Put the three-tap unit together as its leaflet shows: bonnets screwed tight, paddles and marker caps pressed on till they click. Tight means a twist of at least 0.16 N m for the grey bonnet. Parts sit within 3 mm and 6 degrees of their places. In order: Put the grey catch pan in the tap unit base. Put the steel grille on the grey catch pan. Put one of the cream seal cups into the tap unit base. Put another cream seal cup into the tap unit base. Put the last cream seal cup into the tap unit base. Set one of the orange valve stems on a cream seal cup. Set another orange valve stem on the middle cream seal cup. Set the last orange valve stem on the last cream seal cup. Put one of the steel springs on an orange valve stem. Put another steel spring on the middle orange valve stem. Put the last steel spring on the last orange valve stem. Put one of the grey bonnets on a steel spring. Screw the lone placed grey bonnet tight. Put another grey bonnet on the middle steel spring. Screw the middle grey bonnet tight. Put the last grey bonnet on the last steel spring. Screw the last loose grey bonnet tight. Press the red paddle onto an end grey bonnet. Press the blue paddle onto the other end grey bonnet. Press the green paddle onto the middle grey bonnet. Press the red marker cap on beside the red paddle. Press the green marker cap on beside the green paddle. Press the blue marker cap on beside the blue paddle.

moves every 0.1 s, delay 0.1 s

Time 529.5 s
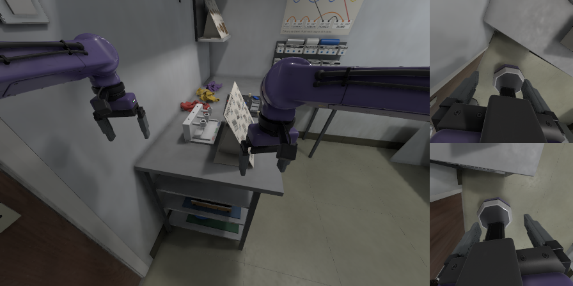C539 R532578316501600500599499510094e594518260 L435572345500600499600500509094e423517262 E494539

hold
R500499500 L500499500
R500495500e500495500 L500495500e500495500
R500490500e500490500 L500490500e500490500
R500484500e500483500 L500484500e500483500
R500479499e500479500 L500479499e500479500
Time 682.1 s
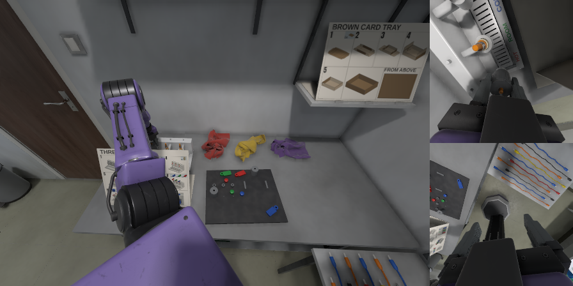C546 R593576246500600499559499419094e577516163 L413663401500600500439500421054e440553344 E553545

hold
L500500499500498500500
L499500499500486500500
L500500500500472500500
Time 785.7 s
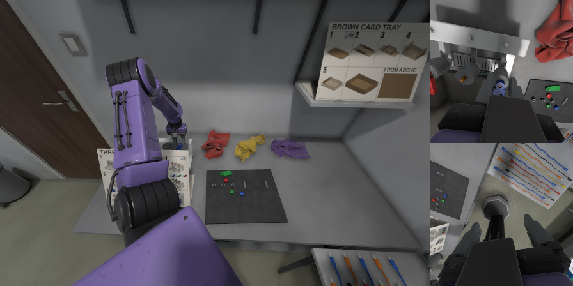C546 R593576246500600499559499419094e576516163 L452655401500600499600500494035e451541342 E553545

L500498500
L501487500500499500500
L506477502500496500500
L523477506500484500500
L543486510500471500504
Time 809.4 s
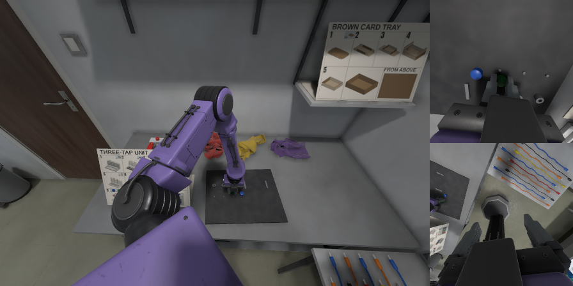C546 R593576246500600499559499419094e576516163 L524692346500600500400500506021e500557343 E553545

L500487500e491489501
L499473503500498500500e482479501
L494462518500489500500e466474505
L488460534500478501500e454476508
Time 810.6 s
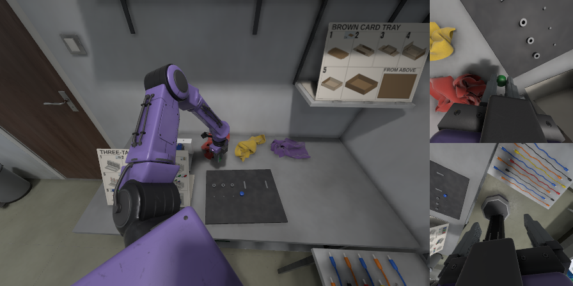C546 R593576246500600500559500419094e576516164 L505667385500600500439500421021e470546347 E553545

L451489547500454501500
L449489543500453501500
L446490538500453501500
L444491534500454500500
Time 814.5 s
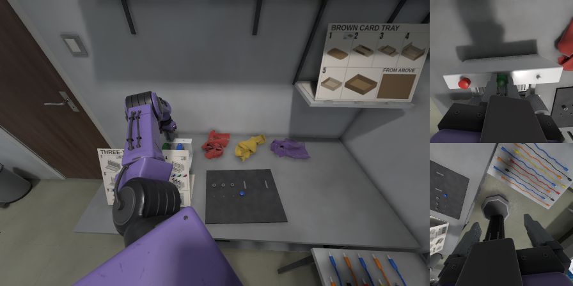C545 R593576246500600500559500419094e576516164 L433664420500600500595500468021e448566351 E553545

hold
L501498499
hold
hold
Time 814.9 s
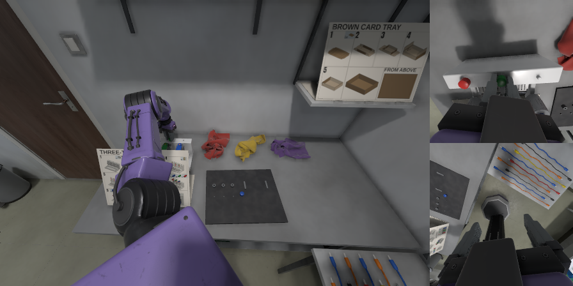C546 R593576246500600499559499419094e577516163 L433664419500600499595500468021e448564349 E553545

hold
L501498499500500500515
hold
hold
L500500500
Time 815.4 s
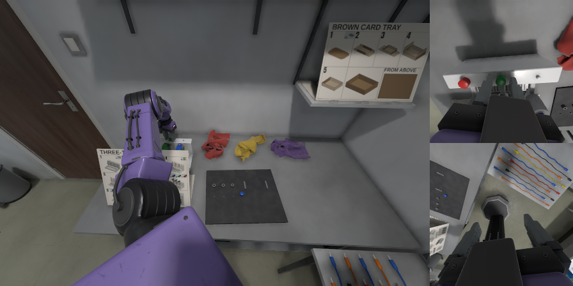C546 R593576246500600499559499419094e576516163 L433664419500600500595500468036e448564349 E553545

L500494500
L502484500500501500500
L513477498500508500500
L530480492500520500500e506473495
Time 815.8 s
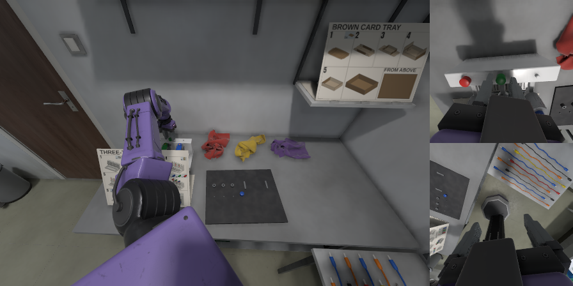C546 R593576245500600499559499419094e577516163 L434662419500600500595500467036e448562349 E553545

L546488487500531500504
L557496484500539500500
L562500482499543500500
L563503480499545500500
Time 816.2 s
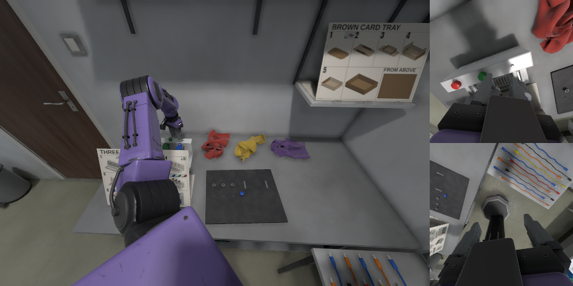C546 R593576246500600499559499419094e576516164 L448657415500600500579500439040e451552347 E553545

L562504477499545500500
L561505474500545499500
L559506470500545499500
L556506468500545499500
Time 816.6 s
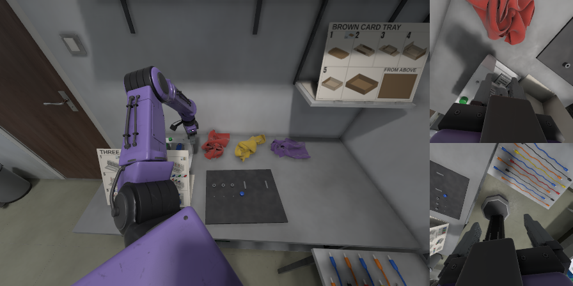C546 R593576246500600499559499419094e576515163 L470658407499600500533500406040e457547346 E553545

L554508467500545500500
L554508466500545500500
L554509464500545500500
L553510461499545500500e516501501
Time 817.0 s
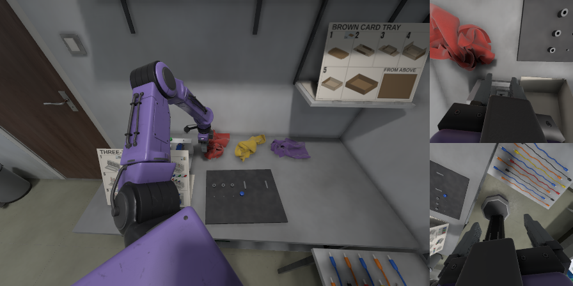C546 R593576246500600499559499419094e576516163 L491661396499600500477500403040e463544346 E553545

L551512458499545500500
L548512456500545499500
L546512455500544499500
L544512453500544499500
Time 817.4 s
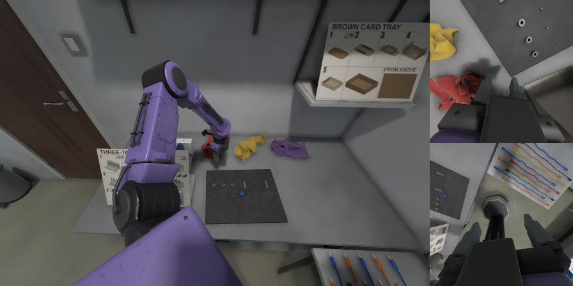C546 R593576246500600499559499419094e576515163 L509665381499600500428499431040e470544346 E553545

L542514452500544500500
L541516451500543500500
L539519449499542500500
L537522448499541499500
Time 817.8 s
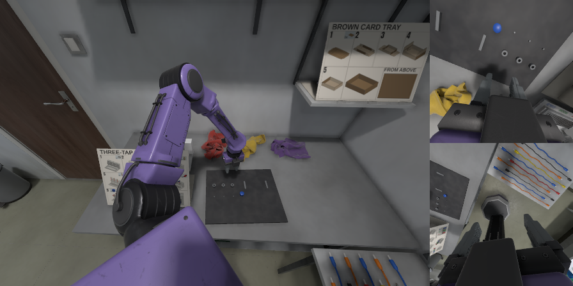C546 R593576246500600499559499419094e576515163 L525670363499600501402499480040e482546345 E553545

L530524453499536499500
L521526464500527499500
L511522478500516499500
L505514490
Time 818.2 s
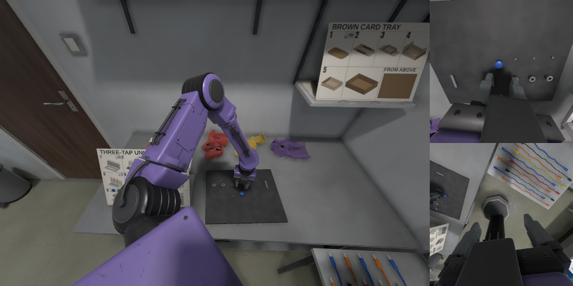C546 R593576246500600499559499419094e576516164 L536678346499600501403499526040e495551343 E553545

hold
hold
hold
hold
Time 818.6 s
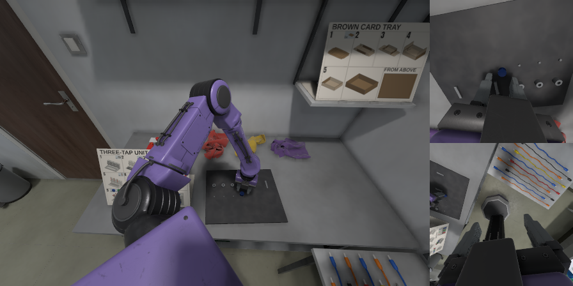C546 R593576246500600499559499419094e576516163 L538682343500600501405500532040e498553342 E553545

L499510500
L498521499e507517502
L498526499
L499523500
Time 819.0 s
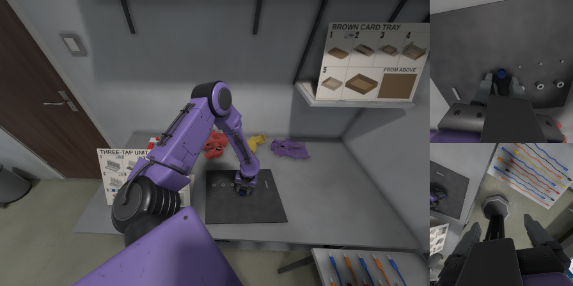C546 R593576246500600500559499419094e576516164 L537685343500600500405500531040e499555343 E553545

L499516499
L500509499
L500504499
L500501500
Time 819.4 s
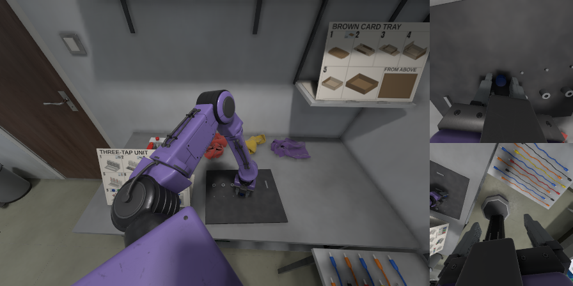C546 R593576246500600499559499419094e576515163 L537692343500600500405500531040e502561343 E553545

hold
hold
hold
L500500500500500500473
hold
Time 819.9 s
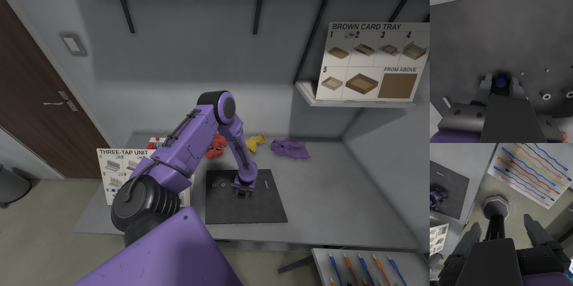C546 R593576246500600499559499419094e576515163 L537692343500600501405500531040e502561343 E553545

hold
hold
hold
hold
L499486500500500500490
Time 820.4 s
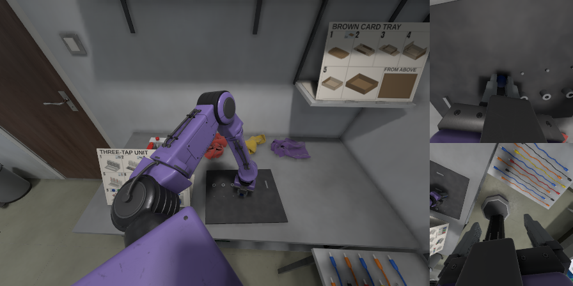C546 R593576246500600499559499419094e576515163 L537692343500600501405500531021e502561343 E553545

L498472503500498500500
L491460515500487500500
L483459529500475501500
L476464541499463501500
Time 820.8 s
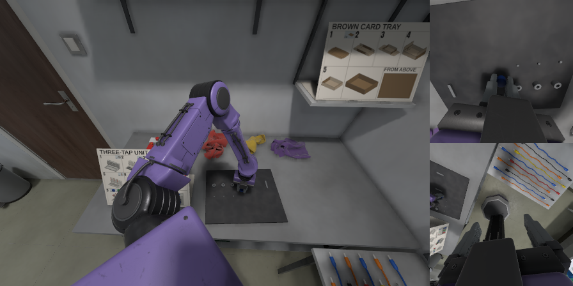C546 R593576246500600499559499419094e576515164 L535682346501600501403500523021e498554343 E553545

L472471547499457500500
L468476550500453500500
L465479551500452501500
L462482549500451501500
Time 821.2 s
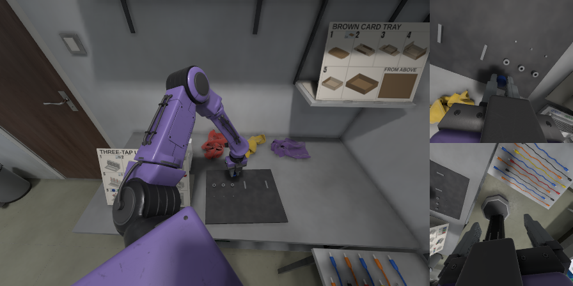C546 R593576246500600499559499419094e576516163 L525671363500600500405500470021e484547345 E553545

L459486548500450501500
L457488546500450500500
L456488544500451500500e477499502
L456488542500451500500e479499501
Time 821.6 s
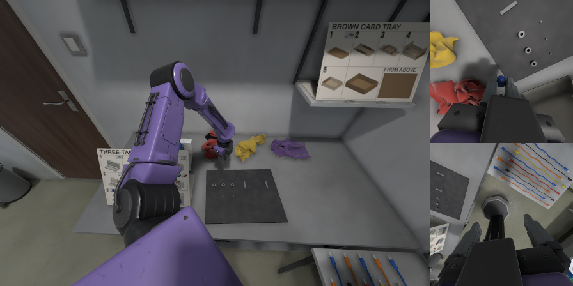C546 R593576246500600500559499419094e576516163 L510666381500600500441500419021e474545346 E553545

L454489540500451501500e483501501
L452491539500450501500
L451491539500450501500
L449492537500450501500
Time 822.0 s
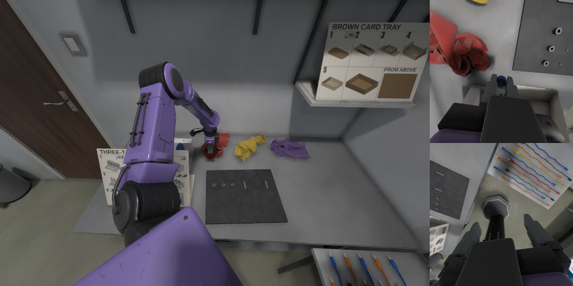C546 R593576246500600500559499419094e576516163 L493662396500600499500499400021e467545346 E553545

L447493536500451501500
L446494534501451500500
L446496531501452500500
L447497528501454500500
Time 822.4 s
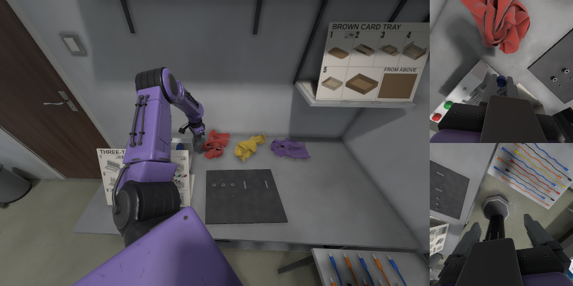C546 R593576246500600500559499419094e576516163 L474660409500600499559499419021e463548347 E553545

L451499524500458501500
L461501518500467501500
L472502513500476500500
L481504508500484500500
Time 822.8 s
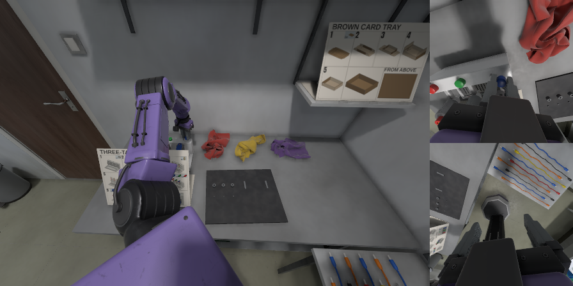C546 R593576246500600500559499419094e577516163 L458659417500600499590500457021e459554349 E553545

L487504506500490500500
L493503503501494501500
hold
L500500500
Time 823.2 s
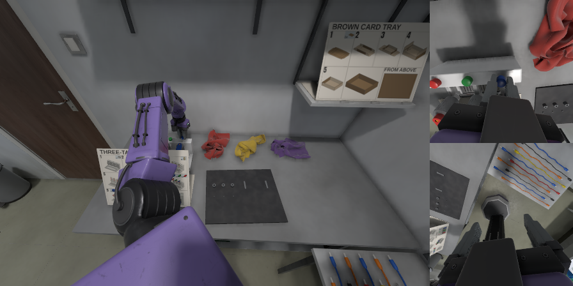C546 R593576246500600499559499419094e576516163 L453661419500600499595500469021e458558350 E553545

hold
hold
L500502499
L500503498
hold
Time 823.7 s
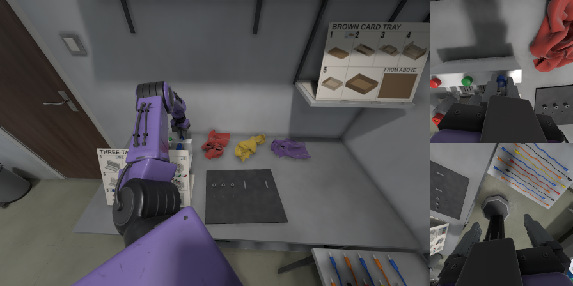C546 R593576246500600499559499419094e576515163 L453661419500600500595500469021e458558350 E553545

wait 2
L500500499
L500501499
L500504499
L499506500
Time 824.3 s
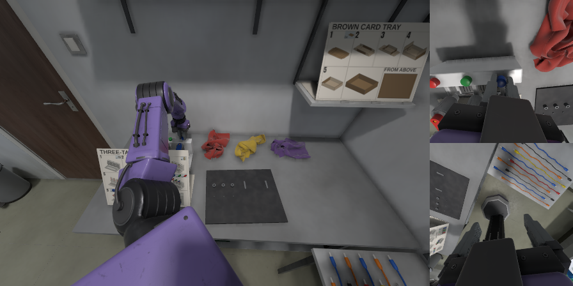C546 R593576246500600499559499419094e576515163 L453662418500600500595500469021e458558350 E553545

L499505500
L500502500
hold
hold
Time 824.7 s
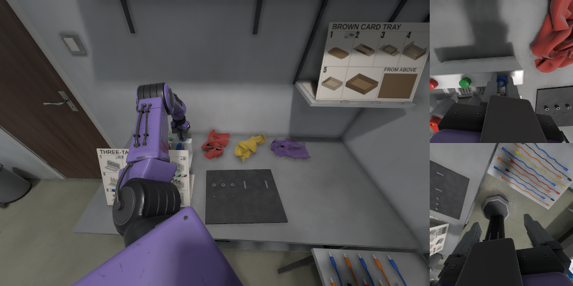C546 R593576246500600499559499419094e576515163 L453663418500600500595500469021e458559350 E553545

L500505499
L500510499
L500510499
L500508499
hold
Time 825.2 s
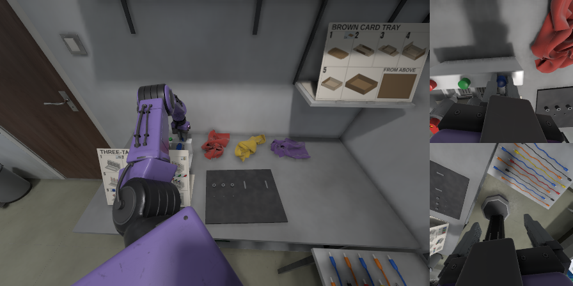C546 R593576246500600500559500419094e576516164 L453664419500600500595501469021e458560351 E553545

hold
L500503500
L499499500
L499498500
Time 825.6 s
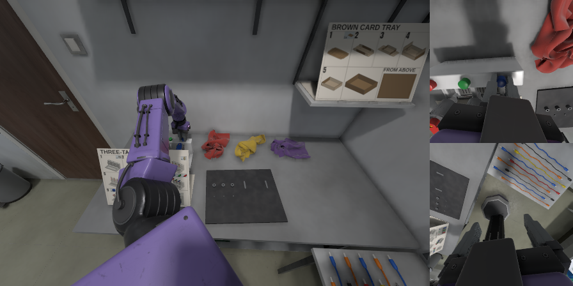C546 R593576246500600500559500419094e576516164 L453664419500600500595500469021e458560351 E553545

hold
L500498500500500500500
hold
hold
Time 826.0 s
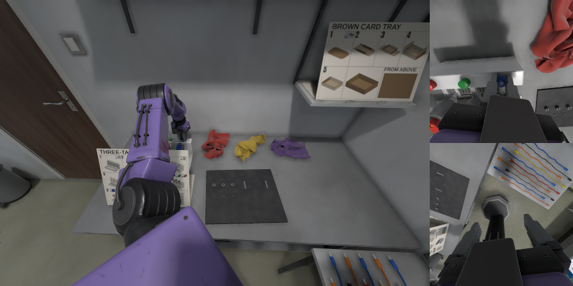C546 R593576246500600499559499419094e576515163 L453664418500600500595500469021e458559351 E553545

L500498500500500500515
hold
hold
hold
